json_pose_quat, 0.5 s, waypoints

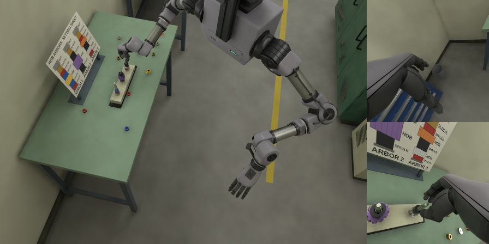R 227 -610 156, 0 0 -100, -1 -100 0, 25, tips 15 25 125, 22 65 126, 5 65 126, -12 43 56, -28 40 50. L 408 432 305, 0 0 -100, -100 0 0, 96, tips 15 12 123, 26 -105 124, 5 -106 125, -16 -106 122, -40 -102 103. Base. Camera 958 542 1677, -38 -33 -87, -70 72 3
{"right": {"position": [0.227, -0.610, 0.156], "rotation": [0.000, 1.000, -0.007, 0.002], "gripper": 0.025, "thumb": [0.015, 0.025, 0.125], "index": [0.022, 0.065, 0.126], "middle": [0.005, 0.065, 0.126], "ring": [-0.012, 0.043, 0.056], "little": [-0.028, 0.040, 0.050]}, "left": {"position": [0.408, 0.432, 0.305], "rotation": [0.000, 0.707, -0.707, 0.000], "gripper": 0.096, "thumb": [0.015, 0.012, 0.123], "index": [0.026, -0.105, 0.124], "middle": [0.005, -0.106, 0.125], "ring": [-0.016, -0.106, 0.122], "little": [-0.040, -0.102, 0.103]}, "base": [0.000, 0.000, 0.000]}

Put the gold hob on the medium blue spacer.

{"right": {"position": [0.194, -0.583, 0.167], "rotation": [0.001, 0.989, -0.148, -0.001], "gripper": 0.048, "thumb": [0.015, 0.015, 0.125], "index": [0.023, 0.078, 0.126], "middle": [0.005, 0.078, 0.126], "ring": [-0.011, 0.040, 0.066], "little": [-0.027, 0.037, 0.058]}}
